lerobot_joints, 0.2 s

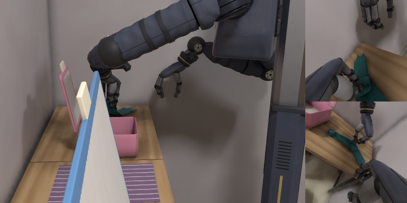R joints -19 24 -11 137 15 -75 6, 349 -179 84, 0 -1 -100, 94 35 -1, 38, tips 15 20 124, 21 73 125, 4 73 125, -12 74 121, -28 76 109. L joints 62 16 -86 71 89 -47 -41, 529 -47 60, 0 0 -100, -7 100 0, 0, tips 14 -33 124, 19 -48 125, 6 -49 126, -12 -47 122, -28 -49 109. Torso joints 738. Base. Camera -138 1306 510, 34 -90 -28, -94 -35 1
{"right_j1.pos": -19.1, "right_j2.pos": 24.1, "right_j3.pos": -11.4, "right_j4.pos": 137.0, "right_j5.pos": 15.5, "right_j6.pos": -74.6, "right_j7.pos": 5.8, "right_grip.pos": 40, "right_thumb_x.pos": 14.9, "right_thumb_y.pos": 20.3, "right_thumb_z.pos": 124.4, "right_index_x.pos": 20.8, "right_index_y.pos": 73.4, "right_index_z.pos": 125.1, "right_middle_x.pos": 3.9, "right_middle_y.pos": 73.0, "right_middle_z.pos": 125.3, "right_ring_x.pos": -12.3, "right_ring_y.pos": 73.7, "right_ring_z.pos": 121.5, "right_little_x.pos": -27.8, "right_little_y.pos": 75.8, "right_little_z.pos": 108.9, "left_j1.pos": 62.1, "left_j2.pos": 16.4, "left_j3.pos": -86.0, "left_j4.pos": 71.3, "left_j5.pos": 89.4, "left_j6.pos": -47.2, "left_j7.pos": -40.7, "left_grip.pos": 0, "left_thumb_x.pos": 14.0, "left_thumb_y.pos": -33.4, "left_thumb_z.pos": 124.1, "left_index_x.pos": 19.5, "left_index_y.pos": -47.8, "left_index_z.pos": 124.7, "left_middle_x.pos": 5.7, "left_middle_y.pos": -48.8, "left_middle_z.pos": 125.8, "left_ring_x.pos": -12.2, "left_ring_y.pos": -47.3, "left_ring_z.pos": 121.7, "left_little_x.pos": -27.6, "left_little_y.pos": -48.6, "left_little_z.pos": 109.0, "t1.pos": 737.6, "forward.pos": 0.0, "left.pos": 0.0, "turn_left.pos": 0.0}

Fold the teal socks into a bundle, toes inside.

{"right_j1.pos": -19.1, "right_j2.pos": 24.1, "right_j3.pos": -11.4, "right_j4.pos": 137.0, "right_j5.pos": 15.5, "right_j6.pos": -74.6, "right_j7.pos": 5.8, "right_grip.pos": 40, "right_thumb_x.pos": 14.9, "right_thumb_y.pos": 20.3, "right_thumb_z.pos": 124.4, "right_index_x.pos": 20.8, "right_index_y.pos": 73.4, "right_index_z.pos": 125.1, "right_middle_x.pos": 3.8, "right_middle_y.pos": 73.6, "right_middle_z.pos": 125.2, "right_ring_x.pos": -12.3, "right_ring_y.pos": 73.7, "right_ring_z.pos": 121.4, "right_little_x.pos": -27.7, "right_little_y.pos": 75.9, "right_little_z.pos": 108.9, "left_j1.pos": 61.6, "left_j2.pos": 17.4, "left_j3.pos": -86.0, "left_j4.pos": 72.1, "left_j5.pos": 88.6, "left_j6.pos": -46.5, "left_j7.pos": -39.8, "left_grip.pos": 0, "left_thumb_x.pos": 17.7, "left_thumb_y.pos": -58.8, "left_thumb_z.pos": 114.2, "left_index_x.pos": 19.5, "left_index_y.pos": -32.6, "left_index_z.pos": 117.7, "left_middle_x.pos": 5.1, "left_middle_y.pos": -40.7, "left_middle_z.pos": 121.7, "left_ring_x.pos": -12.2, "left_ring_y.pos": -47.2, "left_ring_z.pos": 121.7, "left_little_x.pos": -27.5, "left_little_y.pos": -48.5, "left_little_z.pos": 109.0, "t1.pos": 737.6, "forward.pos": 0.1, "left.pos": 0.0, "turn_left.pos": 0.0}
